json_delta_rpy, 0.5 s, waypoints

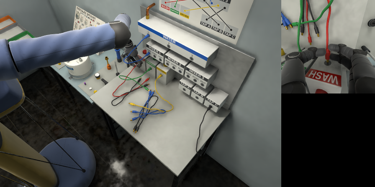R 872 -91 881, 8 -24 -97, -3 97 -25, 7, tips 0 -17 159, 15 9 161, -15 15 161. Base. Camera 254 -969 1961, 35 49 -80, 76 -64 -6

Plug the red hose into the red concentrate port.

{"arm": {"position": {"x": 3.3, "y": 0.5, "z": -0.8}, "rotation": {"roll": 0.3, "pitch": -0.3, "yaw": 0.0}, "grip": 0.00, "thumb": {"thumb_x": 0.0, "thumb_y": 6.1, "thumb_z": -3.1}, "index": {"index_x": 0.0, "index_y": -6.2, "index_z": -3.3}, "middle": {"middle_x": 0.0, "middle_y": -6.0, "middle_z": -3.0}}, "base": {"forward": -0.6, "left": 0.6, "turn_left": 0.0}}
